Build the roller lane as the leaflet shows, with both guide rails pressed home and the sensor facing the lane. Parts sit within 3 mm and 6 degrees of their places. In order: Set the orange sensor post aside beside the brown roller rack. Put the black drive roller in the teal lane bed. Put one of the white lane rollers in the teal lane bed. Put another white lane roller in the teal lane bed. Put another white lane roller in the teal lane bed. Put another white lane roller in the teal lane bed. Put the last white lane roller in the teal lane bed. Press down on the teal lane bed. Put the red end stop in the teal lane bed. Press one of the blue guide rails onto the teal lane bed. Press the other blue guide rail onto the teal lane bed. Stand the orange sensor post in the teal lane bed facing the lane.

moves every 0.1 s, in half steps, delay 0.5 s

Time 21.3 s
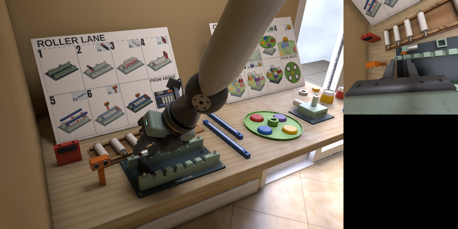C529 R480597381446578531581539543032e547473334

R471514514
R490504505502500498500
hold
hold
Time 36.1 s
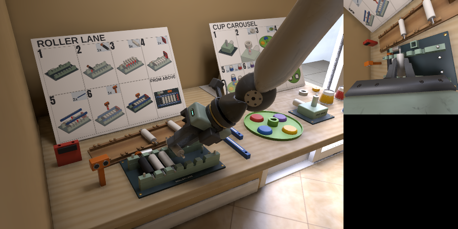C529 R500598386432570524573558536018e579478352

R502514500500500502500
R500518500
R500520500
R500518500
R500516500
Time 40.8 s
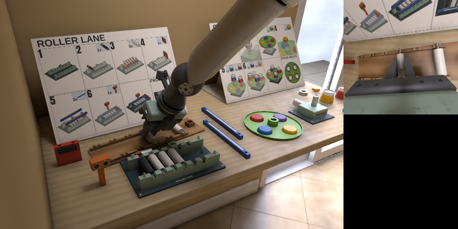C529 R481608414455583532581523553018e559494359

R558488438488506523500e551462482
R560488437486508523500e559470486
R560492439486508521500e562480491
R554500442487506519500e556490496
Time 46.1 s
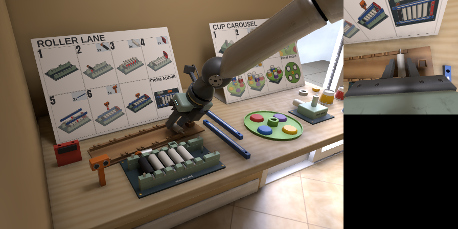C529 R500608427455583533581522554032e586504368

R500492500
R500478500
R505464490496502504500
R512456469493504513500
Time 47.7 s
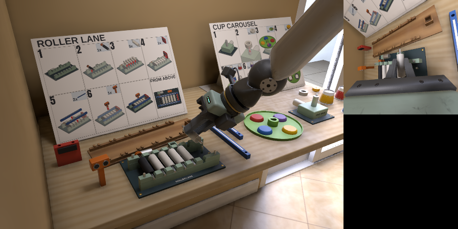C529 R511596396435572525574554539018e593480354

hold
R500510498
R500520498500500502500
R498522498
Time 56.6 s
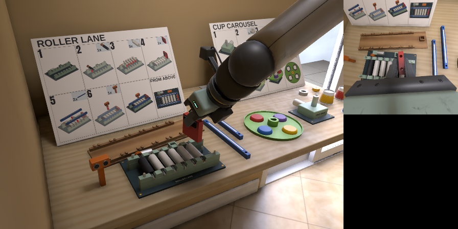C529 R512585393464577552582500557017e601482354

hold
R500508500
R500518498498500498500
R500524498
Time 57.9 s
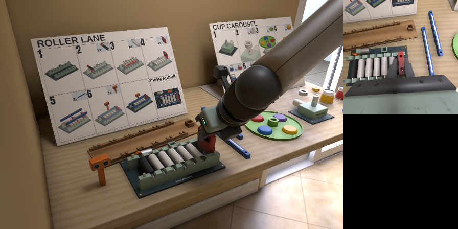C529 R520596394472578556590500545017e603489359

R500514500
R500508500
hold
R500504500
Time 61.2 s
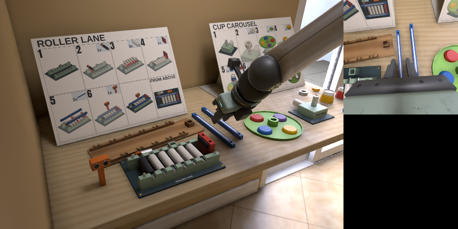C529 R532599423472579555589500545026e611493360

R500524500
R500548498500500502500
R500550500
R500536500
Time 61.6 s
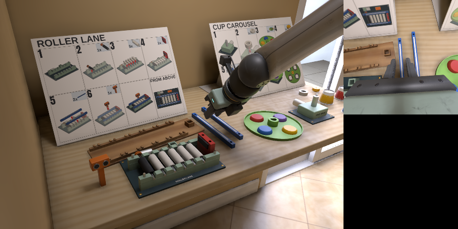C529 R529599429471578556589500546026e606495362

R500520498
hold
hold
hold
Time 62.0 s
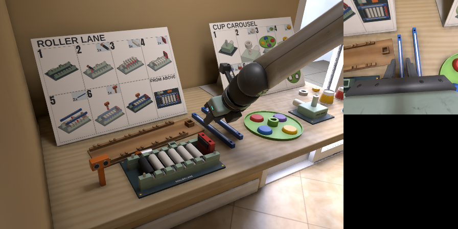C529 R529606428471578556589501546026e607500365

R500500500500498500474
hold
hold
hold
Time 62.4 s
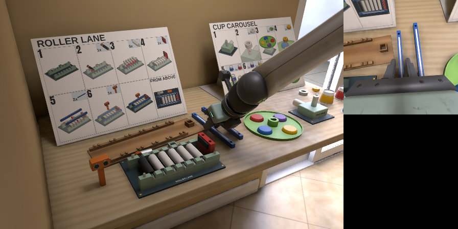C529 R529609428470577556589501546026e608504366

R500498500
R500486500
R498472500500498500500
R494462494500486500500e503466484
R487460485500472500500
R480464477500464500500
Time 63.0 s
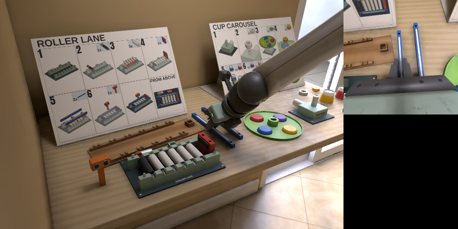C529 R529610428470578556588501547011e608504366

R474474470500462500500
R471482466500462500500
R469484464500462500500
R467486464500462500500
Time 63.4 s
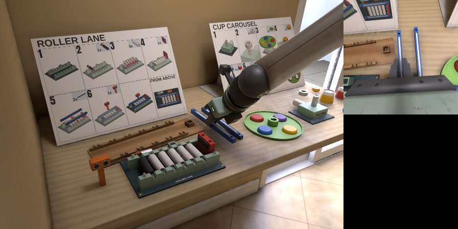C529 R528604428468577554586500551011e608499364

R469486466500462500500
R469486466500462500500
R467486464500462500500
R469488464500462498500
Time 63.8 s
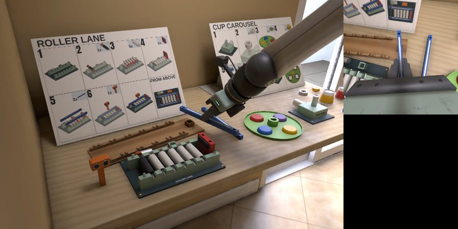C529 R523598422454577543568500573011e605490360

R469486464500462498500
R469486466498462500500
R469488466498462500500
R467486466500462500500
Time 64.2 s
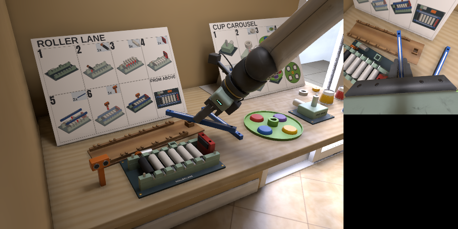C529 R516595414443577528545500590011e594483356

R467486464500462500500
R469486464500462500500
R469490464500464500500
R469494464500464500500
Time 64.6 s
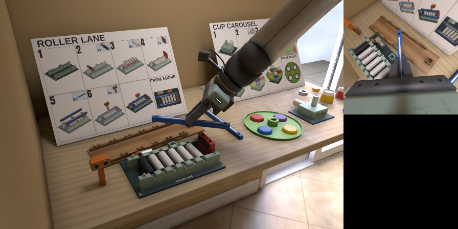C529 R509592406438578511517500599011e585480354

R469502466500462500500e460514505
R476518474500466500500e454520507
R483530483500474500500e459526511
R493522492e477518508
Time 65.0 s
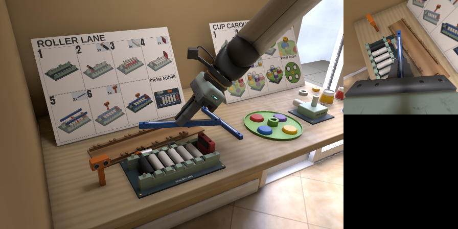C529 R502589398438578492487500599011e580480353

R498508498500496500500
hold
hold
R502508500
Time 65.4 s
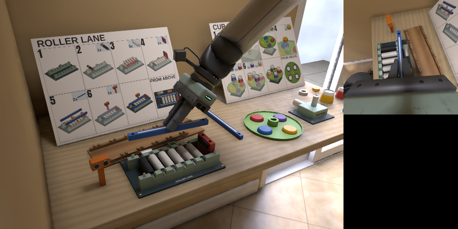C529 R496590391442578476461500592011e572483354

R502516500
R500520500
R500518500
R500516500
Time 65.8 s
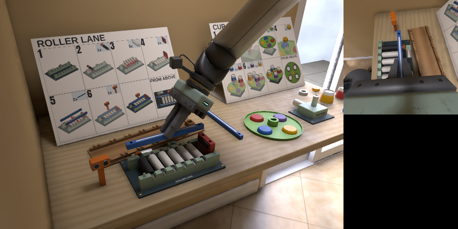C529 R495593390444578472455500589011e569485355

R500516500
R500516500
R500514500
R500508500
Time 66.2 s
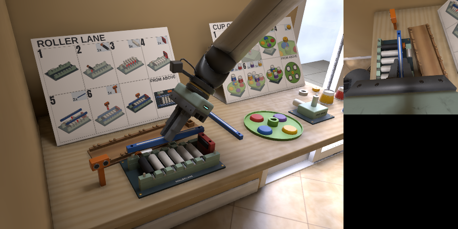C529 R495595390444578472455500589011e568487356

hold
hold
R500512500
R500520500
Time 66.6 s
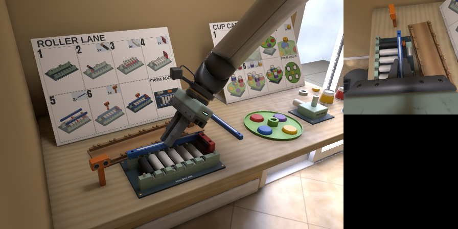C529 R495599390444578472455500589011e568489358

R500522500
R500522500500500500500
R500516500
R500508500
R500500500
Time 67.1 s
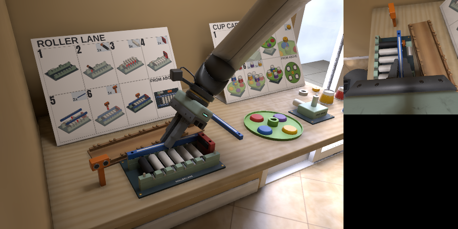C529 R495600390443577472455500589011e568489358

R500496500
R500494500
hold
hold
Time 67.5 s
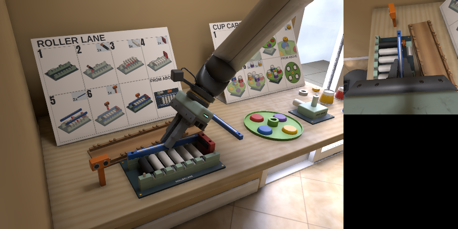C529 R495600390443577472455500589011e569490359

R500494500500500498512
hold
hold
hold
R502494500
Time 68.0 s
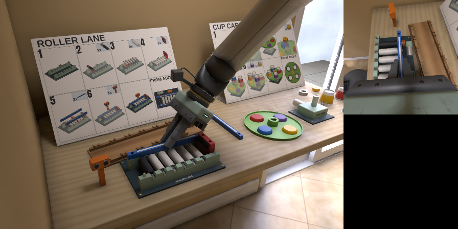C529 R495600390443577472455500589011e569490358

R502480500
R507470508500508500500
R515470519500524500500
R526478530500534500503
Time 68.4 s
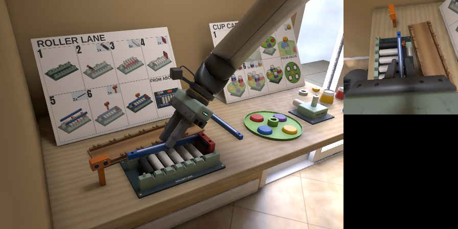C529 R495599390443577472455500589023e568489358

R533490538500536500500
R537500543500538500500
R537504543500538500500
R537506541500538500500
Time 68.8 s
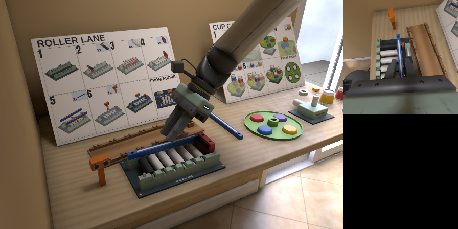C529 R495595391443577473457500590023e569486356

R537506541500538500500
R537504543500536500500
R537504543502536500500
R535504542502538500500
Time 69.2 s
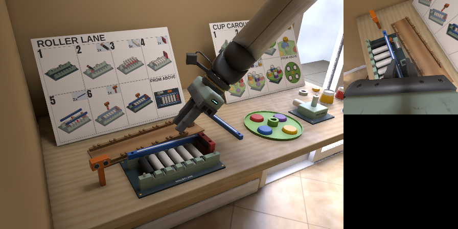C529 R502592399438577489483500599026e575481354

R537504541500538500500
R537504543500538500500e531504506
R537506543500538500500e533508508
R537506543500538500500e535510507
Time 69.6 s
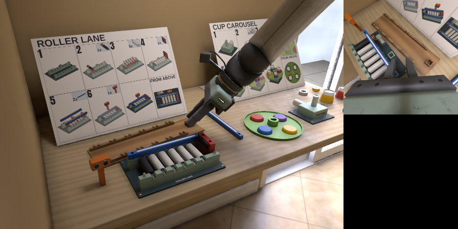C529 R511594409437577510515500599026e580480354

R537506541500538500500e541514511
R537506541500536500500
R537504543500536500500e592548525
R537504545500538500500
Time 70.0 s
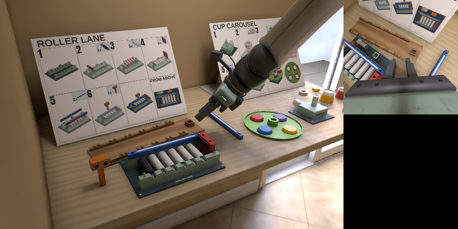C529 R520595419443577527543500590026e586480354

R537502545502538500500
R533510540502538500500
R529520536500538500500
R520520527500528500500
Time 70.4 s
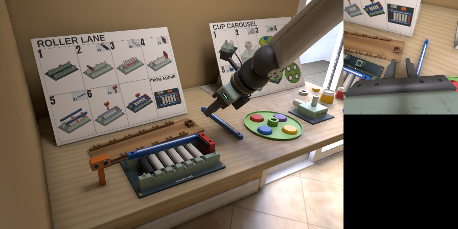C529 R528596428453578542567500574026e596484357

R509510511
hold
hold
hold
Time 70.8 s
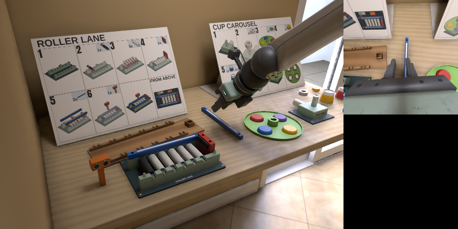C529 R535597436465578553584500555026e610494361

hold
R500524500
R498546500
R498550500
R500536498500502500500e511538513
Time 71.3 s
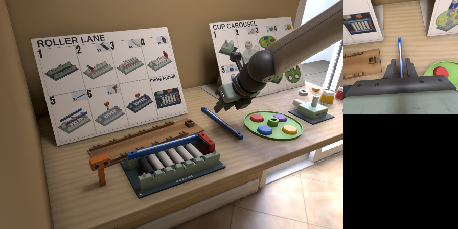C529 R538600439472578557590500544026e610498363

R500520498
hold
hold
hold
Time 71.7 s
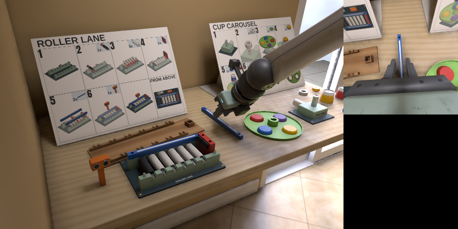C529 R537606439472578556590500544026e611502365

R500500500500500500474
hold
hold
hold
R500498500
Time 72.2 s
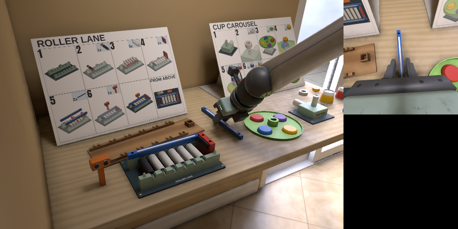C529 R537610439473578557590500543026e612507367

R500486500
R500470498500496500500
R495458488500484500500
R488452479500474500500
R481460465500468500500
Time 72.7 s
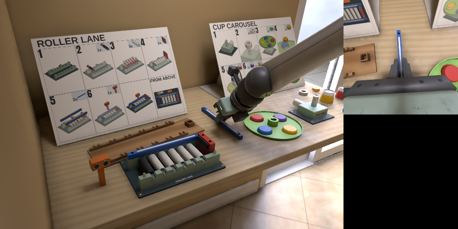C529 R537610439473578557590500543011e612507367

R474474452500464500500
R472484446500464500500
R472486444498464500500
R472488444498464500500
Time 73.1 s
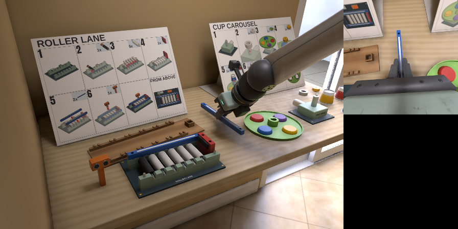C529 R537606439471578556589500546011e611501364

R470488444500464500500
R470490444500464500500
R470488446500466500500
R472488444500464500500
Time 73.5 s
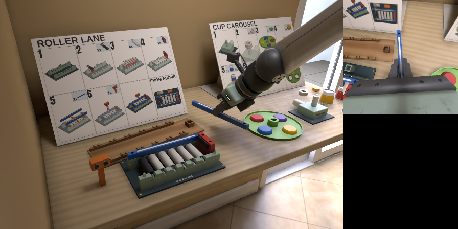C529 R532598429456577546572500569011e609491359

R472488444500464500500
R470490444500464498500
R470490444498464498500
R472488446498466500500
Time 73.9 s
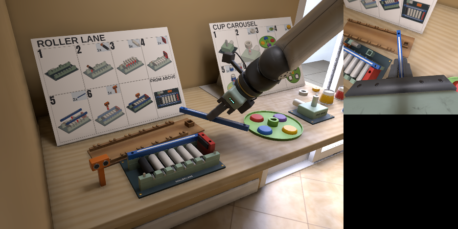C529 R525595416445577532551500586011e599482355

R472488446500466500500
R470488444500464500500
R470488444500464500500
R472488446500464500500
